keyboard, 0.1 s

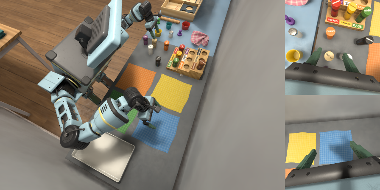R 41 703 224, 48 87 -12, -25 0 -97, 110. L 76 781 930, 40 89 -20, -45 0 -89, 68. Base. Camera 927, -4 89 45, 100 4 0

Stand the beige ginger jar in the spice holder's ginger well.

L> a1 f9 w2
